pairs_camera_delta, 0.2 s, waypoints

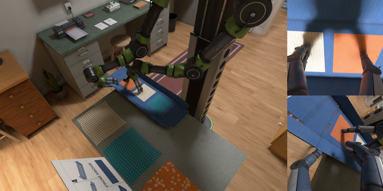R -220 -84 1275, 72 11 69, 68 -30 -66, 55, tips 0 -38 146, 12 34 147, -12 34 147. L -70 -72 1286, 6 65 76, -67 -54 51, 126, tips 0 75 146, 12 -74 146, -12 -75 146. Base. Camera 950, -7 -64 -77

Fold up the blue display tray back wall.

R: position x=-1 y=-2 z=-3 rotation rx=+0.3 ry=-0.5 rz=+0.5 grip=-15 thumb thumb_x=+0 thumb_y=+16 thumb_z=-3 index index_x=+0 index_y=-1 index_z=+0 middle middle_x=+0 middle_y=-1 middle_z=+0 | L: position x=+8 y=+14 z=+15 rotation rx=-0.2 ry=+0.7 rz=+0.0 thumb thumb_x=+0 thumb_y=+5 thumb_z=-2 index index_x=+0 index_y=+8 index_z=+3 middle middle_x=+0 middle_y=+4 middle_z=+2 | base forward=+0 left=+0 turn_left=+0.0
